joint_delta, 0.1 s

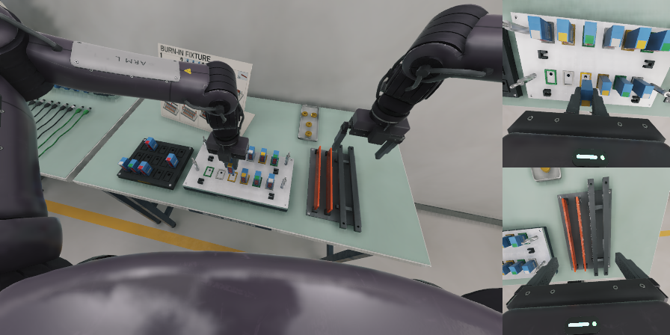R joints 137 48 -136 109 -72 24 152, 464 -276 200, 0 0 -100, -17 -99 0, 110. L joints 111 26 -117 107 -69 13 160, 446 91 116, 0 1 -100, -16 -99 0, 19. Torso joints 754. Base. Camera 126 3 602, 54 4 -84, 7 -100 0

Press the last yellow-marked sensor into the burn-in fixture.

R500501500500500500500500 L477498491495514476498481
